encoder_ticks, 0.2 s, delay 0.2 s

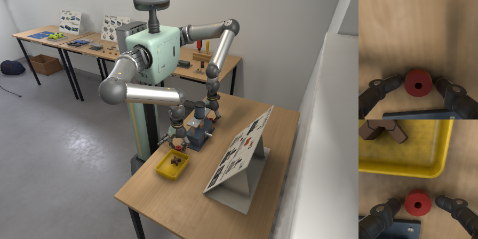R joints 107 63 -127 130 -68 -8 -38, 375 -308 819, 0 0 -100, -98 -18 0, 40, tips 0 -30 145, 23 102 129, 0 28 147, -23 102 129. L joints 108 4 -125 109 -53 6 2, 423 -3 817, 0 -1 -100, 99 -17 0, 40, tips 0 30 145, 23 -103 129, 0 -27 146, -23 -100 131. Torso joints 689. Base. Camera 820 -1002 1625, -42 68 -60, 86 51 -3
3266,2769,603,3525,1271,1958,1619,40,0,-30,145,23,102,129,0,28,147,-23,102,129,3274,2089,628,3286,1450,2121,2072,40,0,30,145,23,-103,129,0,-27,146,-23,-100,131,689,0,0,2048

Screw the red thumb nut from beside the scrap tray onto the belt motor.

3267,2768,603,3524,1271,1959,1619,28,0,-24,145,23,102,130,0,22,147,-23,103,129,3271,2089,626,3285,1451,2118,2070,26,0,20,145,23,-102,129,0,-23,146,-23,-102,129,688,0,0,2048
